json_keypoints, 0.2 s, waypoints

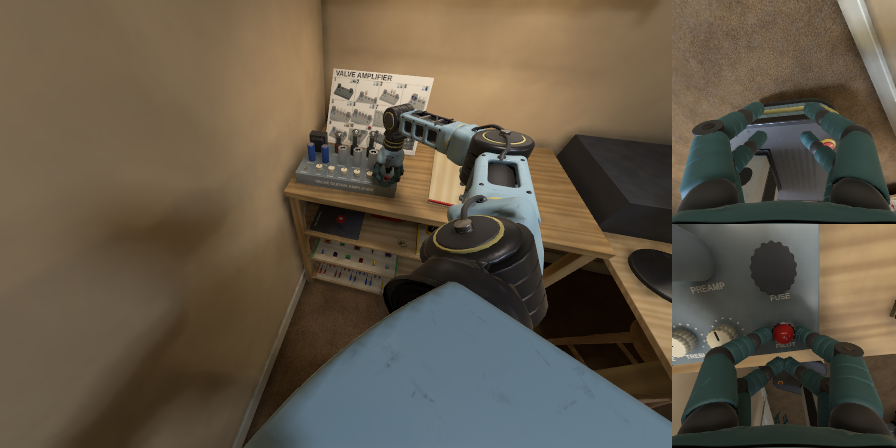R 400 -635 888, -1 0 -100, -93 -37 1, 20, tips 19 -18 131, 19 18 131, -19 5 127, -19 -6 127. L 51 316 418, -10 0 -99, 98 -17 -10, 40, tips 19 28 131, 19 -28 131, -19 -28 131, -19 27 131. Base. Head -47 50. Camera 104 -58 1399, 44 -47 -77, -73 -68 0
{"right": {"points": [400.8, -634.9, 1008.2, 418.5, -627.2, 888.1, 381.6, -641.9, 888.3], "thumb": [18.7, -18.3, 130.7], "index": [18.6, 17.6, 131.2], "middle": [-18.6, 5.3, 126.8], "ring": [-18.6, -5.9, 127.0]}, "left": {"points": [62.9, 315.4, 537.5, 80.3, 310.4, 415.1, 21.3, 320.8, 421.1], "thumb": [18.6, 28.0, 131.3], "index": [18.6, -28.3, 131.3], "middle": [-18.6, -27.6, 131.4], "ring": [-18.6, 27.5, 131.4]}, "base": [0.0, 0.0, 0.000], "head": [-0.822, 0.874]}

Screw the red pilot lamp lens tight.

{"right": {"points": [407.9, -633.4, 1009.0, 420.3, -634.0, 889.0, 395.1, -633.2, 889.0], "thumb": [18.1, -2.6, 124.2], "index": [18.6, -7.4, 120.1], "middle": [-18.6, -5.8, 121.2], "ring": [-18.6, 5.4, 121.4]}, "left": {"points": [62.9, 315.5, 537.5, 80.3, 310.5, 415.1, 21.5, 320.9, 421.0], "thumb": [18.6, 28.2, 131.3], "index": [18.6, -27.9, 131.6], "middle": [-18.6, -28.1, 131.6], "ring": [-18.6, 28.0, 131.7]}, "base": [0.0, -0.1, 0.000]}
